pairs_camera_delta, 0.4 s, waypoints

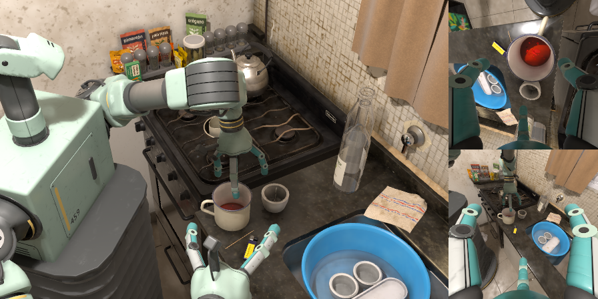R 18 175 836, 22 -38 90, 89 45 -3, 142, tips 0 -82 147, 71 41 147, -71 41 147. L 39 76 1282, 13 87 47, -78 -20 59, 126, tips 0 71 147, 60 -35 147, -63 -36 147. Camera 1072, 0 -74 -67

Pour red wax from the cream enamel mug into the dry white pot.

R: position x=+0 y=+0 z=+1 rotation rx=-0.1 ry=+0.1 rz=+0.0 | L: position x=-20 y=+7 z=-4 rotation rx=-0.6 ry=+3.2 rz=+1.7 grip=+16 thumb thumb_x=+0 thumb_y=+12 thumb_z=-1 index index_x=+11 index_y=-7 index_z=-1 middle middle_x=-7 middle_y=-4 middle_z=+0
